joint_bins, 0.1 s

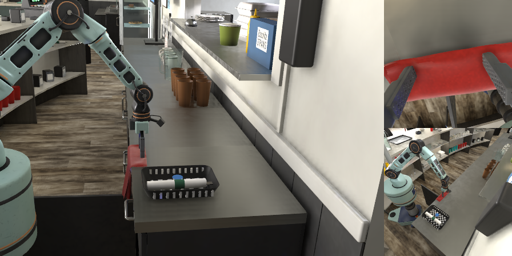R joints 7 45 -17 100 20 37 10, 561 -183 14, 1 0 -100, -70 -72 0, 79. Torso joints 210. Camera -526 -1164 642, 77 53 -34, 58 -81 4

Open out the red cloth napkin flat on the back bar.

128 128 128 128 128 128 128 255 128
